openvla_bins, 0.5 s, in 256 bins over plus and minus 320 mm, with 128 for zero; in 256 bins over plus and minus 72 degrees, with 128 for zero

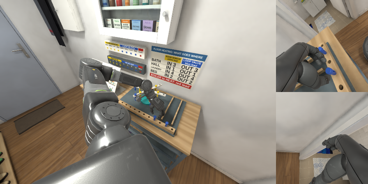R 572 25 6, -1 76 65, 90 -27 33, 96, tips 15 -12 123, 21 106 124, 4 106 125, -13 107 122, -28 104 102. L 121 153 631, 0 76 65, -82 -37 44, 31, tips 15 -24 125, 24 -70 126, 6 -70 125, -10 -40 66, -21 -39 60. Base. Head 65 40. Camera 633, 0 -76 -65

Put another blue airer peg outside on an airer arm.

128 128 128 128 128 128 255 128 128 128 128 128 128 128 128 128 128 128 128 128 128 128 128 134 133 128 128 128 74 128 126 128 128 129 128 128 129 128 128 128 128 128 128 128 128 128 128 128 128
